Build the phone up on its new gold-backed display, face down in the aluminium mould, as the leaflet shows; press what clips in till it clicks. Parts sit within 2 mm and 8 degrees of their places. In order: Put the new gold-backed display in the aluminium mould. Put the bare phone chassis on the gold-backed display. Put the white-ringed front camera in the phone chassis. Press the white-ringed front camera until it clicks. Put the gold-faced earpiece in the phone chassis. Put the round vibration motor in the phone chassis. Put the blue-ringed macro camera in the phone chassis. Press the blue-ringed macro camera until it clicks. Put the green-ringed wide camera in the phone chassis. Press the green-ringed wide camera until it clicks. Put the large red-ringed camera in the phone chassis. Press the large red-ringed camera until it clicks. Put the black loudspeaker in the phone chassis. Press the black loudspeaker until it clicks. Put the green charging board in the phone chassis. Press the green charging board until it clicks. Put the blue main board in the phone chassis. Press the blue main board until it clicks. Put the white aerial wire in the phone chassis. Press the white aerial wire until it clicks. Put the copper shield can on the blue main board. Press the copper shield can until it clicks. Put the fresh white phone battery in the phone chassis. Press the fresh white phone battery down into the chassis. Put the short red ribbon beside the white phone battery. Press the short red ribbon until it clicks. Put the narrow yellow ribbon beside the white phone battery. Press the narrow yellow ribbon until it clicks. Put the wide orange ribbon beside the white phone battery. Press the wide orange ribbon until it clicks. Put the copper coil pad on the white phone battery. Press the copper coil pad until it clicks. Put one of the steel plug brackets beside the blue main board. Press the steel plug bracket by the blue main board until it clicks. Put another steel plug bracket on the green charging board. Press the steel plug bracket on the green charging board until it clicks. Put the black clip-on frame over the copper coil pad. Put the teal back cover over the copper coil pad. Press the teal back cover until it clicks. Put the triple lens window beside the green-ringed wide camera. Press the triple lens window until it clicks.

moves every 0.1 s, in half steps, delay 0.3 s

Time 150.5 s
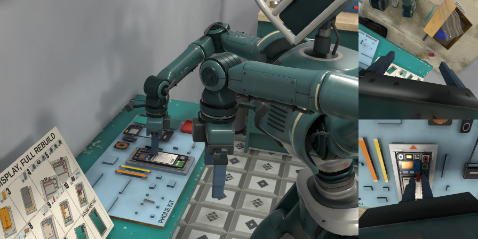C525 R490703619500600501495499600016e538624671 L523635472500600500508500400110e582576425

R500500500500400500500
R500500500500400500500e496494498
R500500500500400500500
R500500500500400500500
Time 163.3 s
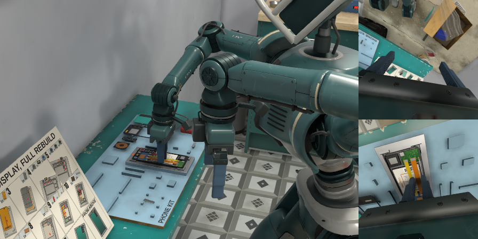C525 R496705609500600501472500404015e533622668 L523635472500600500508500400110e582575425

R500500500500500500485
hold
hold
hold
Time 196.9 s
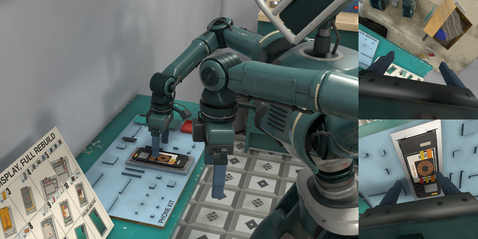C525 R494700622500600501472500404084e542620673 L523635472500600500508500400110e582575425

R491500604
R492500606
R493500605
R492502603
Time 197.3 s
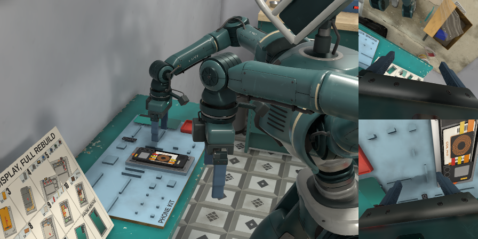C525 R492700645500600500472500404084e554620678 L523635472500600500508500400110e582575425

R491504601
R492510591
R495516576
R495522550
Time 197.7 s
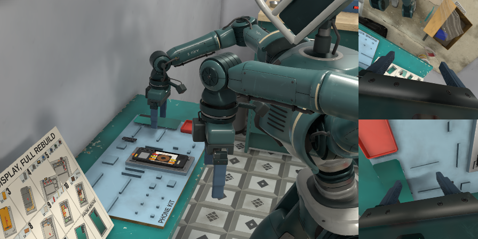C525 R491700668500600500472500404084e560620680 L523635472499600500508500400110e582575425

R497526525
R499516510
R499504503
R500500500
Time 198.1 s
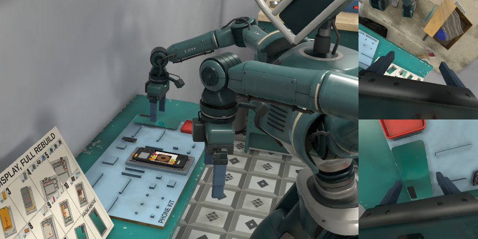C525 R490703685500600500472500404084e559621680 L523635472499600500508500400110e582575425

hold
R500502500
R500508500
R502516499
R502514499
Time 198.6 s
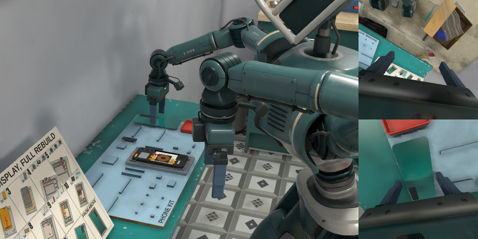C525 R490705686500600501472501404084e558621679 L523635472500600500508500400110e582575425

R500510500
R500506500
R500504500
hold
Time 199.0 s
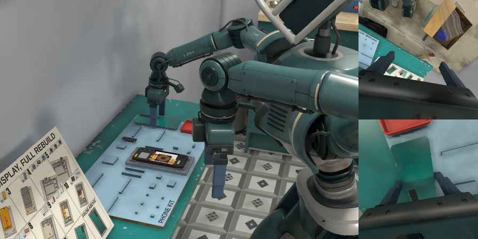C525 R490708686500600501472501404084e558622679 L523635472500600500508500400110e582575425

R500502500500498500486
R500500500
hold
hold
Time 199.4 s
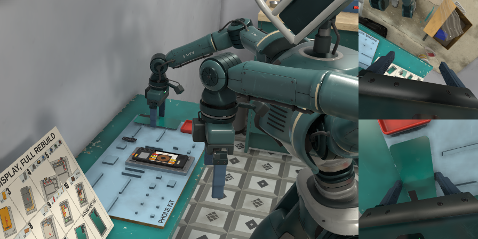C525 R490709686500600501472501404084e557622679 L523635472500600500508500400110e582575425

hold
R500500500500500500494
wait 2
R501478497
R500458488
R502458454
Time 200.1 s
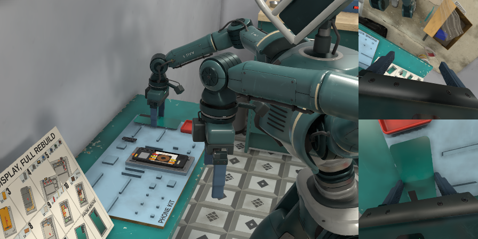C525 R490709686500600501473501404075e557622679 L523635472500600500508500400110e582575425

R507470419
R507482400
R508494394
R509500392
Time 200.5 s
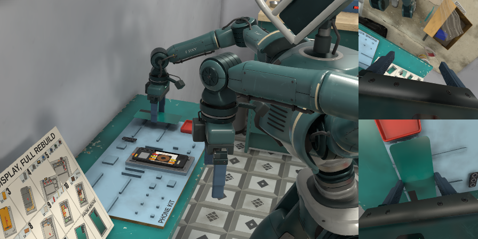C525 R490701679500600501473501404075e560621680 L523635472500600500508500400110e582575425

R508500394
R508500394
R507500393e455500488
R507500393e450498484
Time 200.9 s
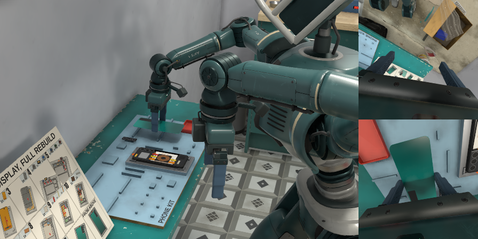C525 R492700655500600501473501404075e559621680 L523635472500600500508500400110e582575425

R507500395
R508506406
R507510419
R505514443
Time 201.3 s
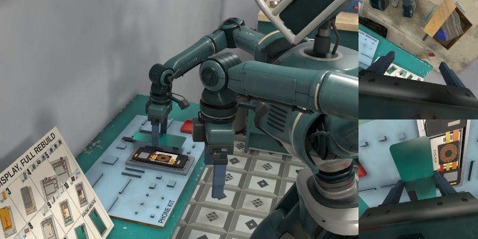C525 R493700632500600501473501404075e550621677 L523635472500600500508500400110e582575426

R503516466
R502512485
R500504496
hold
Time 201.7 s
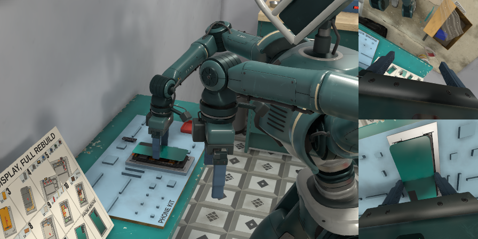C525 R494702616500600501473501404075e539623672 L523635472500600500508500400110e582575426

hold
R500502500
hold
R500504500499500498500
R498506501
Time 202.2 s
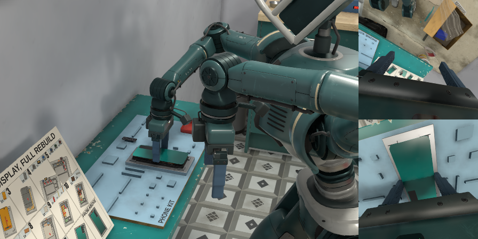C525 R494703615500600501473500404075e537624671 L523635472500600500508500400110e582575425

R498506501
R500504500500500500514
R502502499500500500505
R500500500
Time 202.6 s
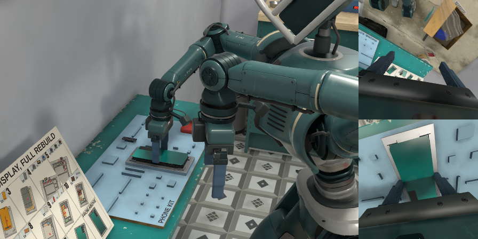C525 R494704615500600500473500404075e537624670 L523635472500600500508500400110e582575425

hold
hold
hold
R500496500
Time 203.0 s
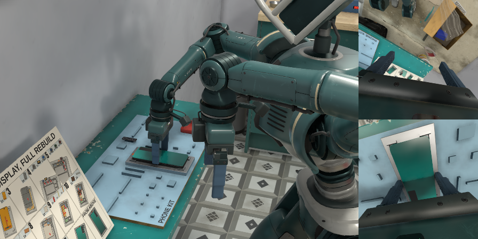C525 R494705615501600500473500404080e537624670 L523635472500600500508500400110e582575425

R500492500
hold
R500498500501500502500
R500500500501500502460
hold
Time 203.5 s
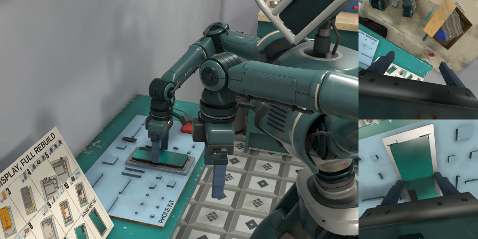C525 R494704615501600500473500404080e537624670 L523635472500600500508500400110e582575425

hold
hold
hold
hold
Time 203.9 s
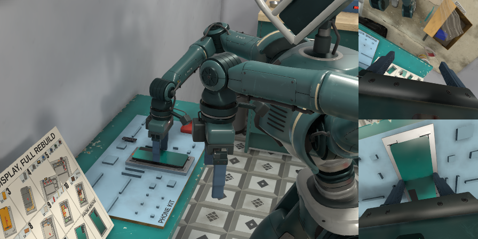C525 R494703615500600500473500404064e537624671 L523635472500600500508500400110e582575425

hold
hold
hold
R500502500
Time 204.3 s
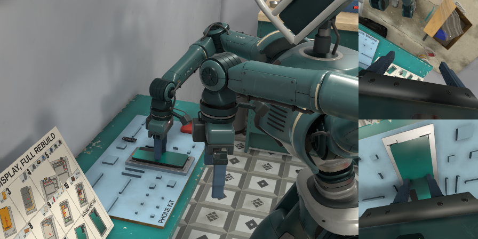C525 R494704615500600500473500404040e537624671 L523635472500600500508500400110e582575425

R500506500
R500508500
R500508500
R500508500
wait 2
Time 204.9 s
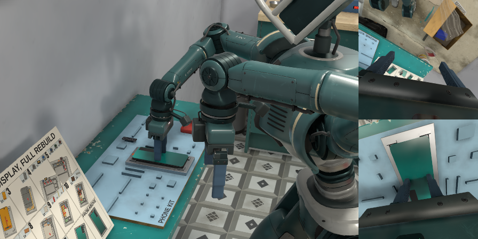C525 R494704615500600500473500404040e537624670 L523635472499600500508500400110e582575425

R497492507
R487478517500500500488
R467474539
R449482562
R440492574e505486504
R439498577e496492498
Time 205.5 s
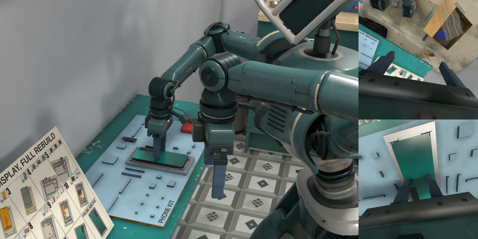C525 R493702616500600500473500404035e538624671 L523635472500600500508500400110e582576425

R438500575
R440504574
R446510566
R457516552
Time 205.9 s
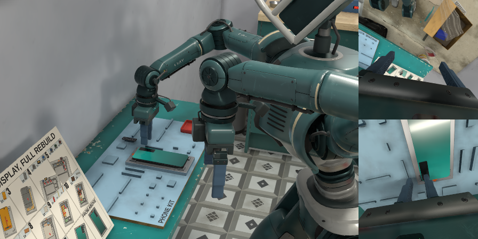C525 R481700632500600500473500404028e539622672 L523635472499600500508500400110e582575425

R471522534
R485522518
R495514508
hold
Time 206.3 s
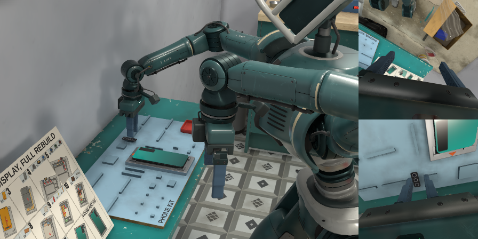C525 R469702646500600500473500404028e536623670 L523635472500600500508500400110e582575425

hold
R500500500
R500502500
R500508500
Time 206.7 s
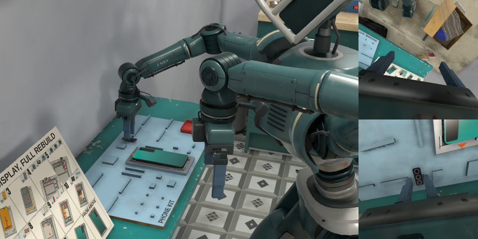C525 R467705649500600501473500404028e535624669 L523635472500600500508500400110e582575425

R500514500
R500514500
R500510500
R500506500
R500504500
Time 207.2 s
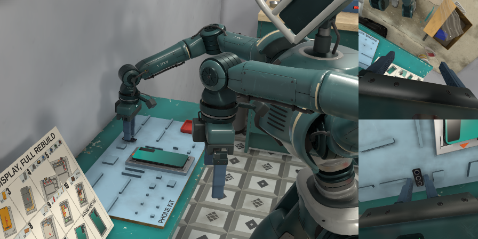C525 R467707649500600501473501404028e534625668 L523635472500600500508500400110e582575425

hold
hold
R500500500500500500487
hold
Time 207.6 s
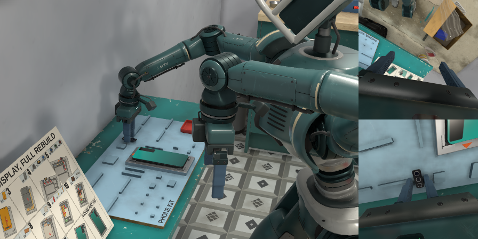C525 R467708649500600501473501404028e534625668 L523635472500600500508500400110e582575425

hold
hold
hold
hold
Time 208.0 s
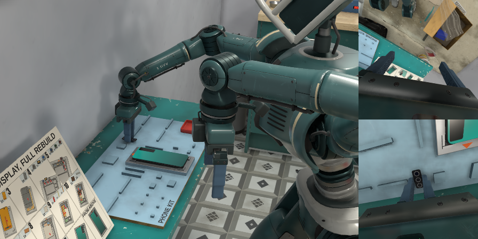C525 R467708649500600501473501404020e534625668 L523635472500600500508500400110e582575425

R502484496
R507468489
R522464468
R537470445
R544482434
R546494430e505490504
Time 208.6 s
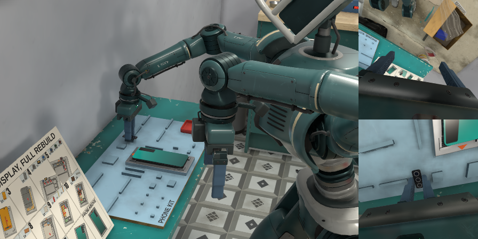C525 R468705648500600501473501404019e535624669 L523635472500600500508500400110e582575425

R543502436
R536506448
R527510463
R516512476
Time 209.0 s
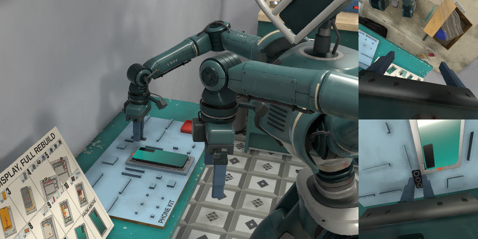C525 R477701634499600501473501404019e538622671 L523635472500600500508500400110e582575425

R506508487
hold
hold
hold
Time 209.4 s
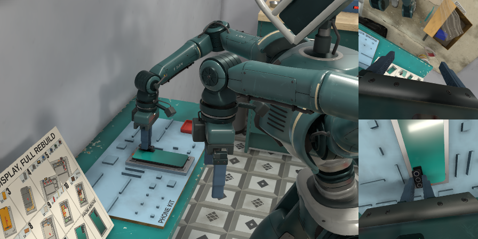C525 R483703625500600501473501404019e537623670 L523635472500600500508500400110e582575425

hold
R500502500501500502500
R500504500
R501506502
R500506500
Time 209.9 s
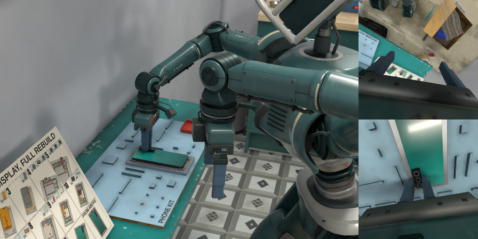C525 R483703624500600501473500404019e537623670 L523635472500600500508500400110e582575425

R500504500500500500514
R500502500500500500505
hold
hold
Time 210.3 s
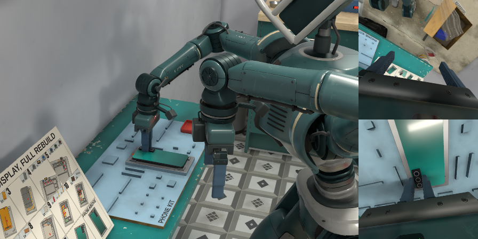C525 R483704624499600501473501404019e537623670 L523635472500600500508500400110e582575425

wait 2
R500496500
R500492500
hold
R500498500499500498500
R498498501499500498476
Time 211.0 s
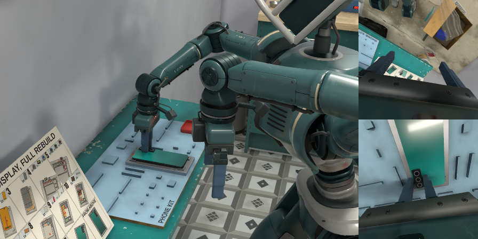C525 R483704624499600501473501404024e537623670 L523635472500600500508500400110e582575425

hold
R499500498
hold
hold
